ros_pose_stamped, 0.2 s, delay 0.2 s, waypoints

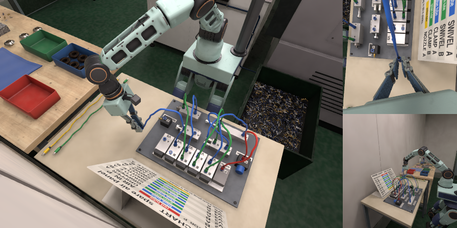R 566 -61 999, -8 34 -94, 95 31 3, 11. Base. Camera 860 223 1651, -51 -25 -82, -49 87 4
pose: {position: {x: 0.5663, y: -0.0613, z: 0.9989}, orientation: {x: -0.574, y: -0.799, z: -0.117, w: 0.133}}
gripper: {position: 0.0108}
base: {forward: 0.0000, left: 0.0000, turn_left: 0.000}

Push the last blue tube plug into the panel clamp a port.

pose: {position: {x: 0.4996, y: 0.0130, z: 1.0022}, orientation: {x: -0.568, y: -0.764, z: -0.189, w: 0.239}}
gripper: {position: 0.0000}
base: {forward: -0.0003, left: -0.0003, turn_left: 0.000}
